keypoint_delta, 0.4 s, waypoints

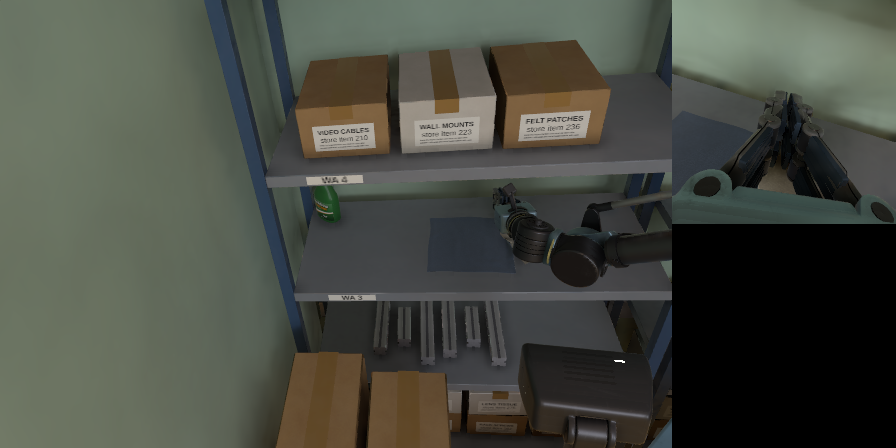R 327 850 1114, -4 25 97, 100 0 4, 3. Camera 958, -8 62 78, 99 12 0

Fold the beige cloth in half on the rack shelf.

R465500484454500488444500495
